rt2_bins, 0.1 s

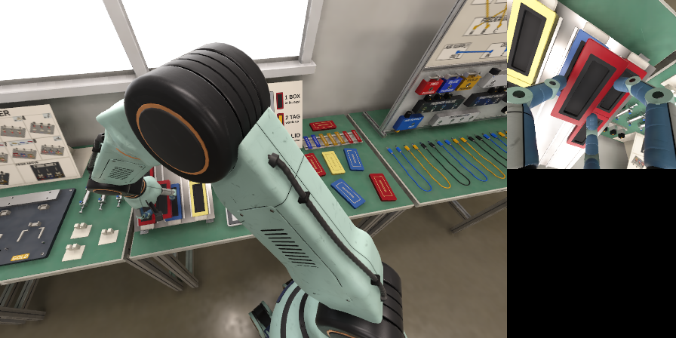R 495 238 949, 31 -13 -94, 39 92 0, 70, tips 0 -46 147, 35 21 147, -35 21 146. Base. Head -34 51. Camera 36 168 1525, 53 -35 -77, -55 -83 0

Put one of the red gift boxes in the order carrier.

0 124 113 129 129 132 127 157 128 128 128 128 128 128 128 128 128 128 128 128 128 128
